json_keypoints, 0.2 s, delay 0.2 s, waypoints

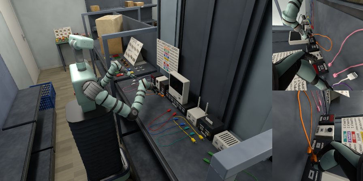R 566 -126 72, 50 -41 -76, 62 79 -1, 4, tips 13 27 105, 14 50 106, 5 38 52. L 448 197 119, 64 28 -72, -40 92 -1, 81, tips 13 10 103, 18 -89 104, 3 -90 105. Base. Camera -26 -1199 882, 29 80 -53, 92 -38 -7
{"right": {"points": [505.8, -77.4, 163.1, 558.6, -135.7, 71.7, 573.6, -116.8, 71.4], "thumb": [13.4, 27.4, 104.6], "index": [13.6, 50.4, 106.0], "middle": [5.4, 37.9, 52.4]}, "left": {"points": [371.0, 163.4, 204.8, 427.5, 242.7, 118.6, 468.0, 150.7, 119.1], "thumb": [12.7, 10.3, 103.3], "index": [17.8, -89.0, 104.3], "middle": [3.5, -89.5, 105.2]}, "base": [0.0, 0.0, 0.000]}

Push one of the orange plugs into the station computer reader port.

{"right": {"points": [496.1, -106.1, 168.5, 563.8, -144.9, 76.8, 571.1, -126.3, 76.5], "thumb": [14.6, 43.5, 98.5], "index": [16.0, 32.6, 99.0], "middle": [5.4, 37.0, 53.1]}, "left": {"points": [371.8, 163.8, 205.2, 427.8, 242.9, 118.4, 468.4, 150.9, 118.9]}, "base": [0.2, 0.8, 0.000]}
